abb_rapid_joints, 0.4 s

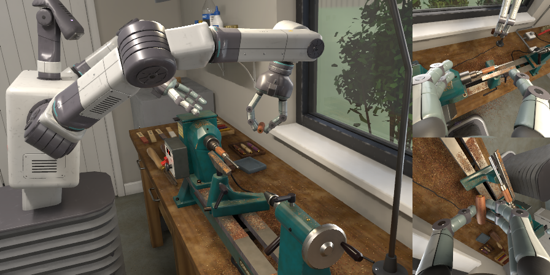R joints -34 142 31 65 -37 99 38, 594 -333 344, -28 16 -95, -81 49 32, 13, tips 0 -16 145, 12 14 146, -12 14 146. L joints 131 4 -86 102 -109 75 -6, 458 -201 386, 68 -37 -63, -41 -91 9, 102, tips 0 60 146, 12 -58 147, -12 -58 147. Torso joints 197. Camera 166 -1223 660, 28 90 -33, 95 -32 -8
T_ROB_R: MoveAbsJ [-34.1,142.4,31.4,65.4,-36.9,98.6,38.4], vmax, fine, tool0;
T_ROB_R: g_MoveTo 12.6;
T_ROB_R: Set_thumb [0.0,-15.8,145.3];
T_ROB_R: Set_index [11.5,13.6,146.4];
T_ROB_R: Set_middle [-11.5,14.1,146.3];
T_ROB_L: MoveAbsJ [130.6,4.5,-85.6,102.4,-109.3,74.7,-5.6], vmax, fine, tool0;
T_ROB_L: g_MoveTo 101.6;
T_ROB_L: Set_thumb [0.0,60.4,146.0];
T_ROB_L: Set_index [11.5,-58.3,146.8];
T_ROB_L: Set_middle [-11.5,-58.3,146.8];
Set_torso [197.4];

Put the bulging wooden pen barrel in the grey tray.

T_ROB_R: MoveAbsJ [-35.2,142.1,34.5,65.8,-37.9,97.0,43.6], vmax, fine, tool0;
T_ROB_R: g_MoveTo 0.5;
T_ROB_R: Set_thumb [0.0,-2.5,139.6];
T_ROB_R: Set_index [11.5,4.1,142.8];
T_ROB_R: Set_middle [-11.5,4.6,142.8];
T_ROB_L: MoveAbsJ [129.5,2.2,-91.3,103.8,-127.7,66.7,-0.1], vmax, fine, tool0;
T_ROB_L: g_MoveTo 92.2;
T_ROB_L: Set_thumb [0.0,55.1,145.7];
T_ROB_L: Set_index [11.5,-53.6,146.6];
T_ROB_L: Set_middle [-11.5,-53.6,146.6];
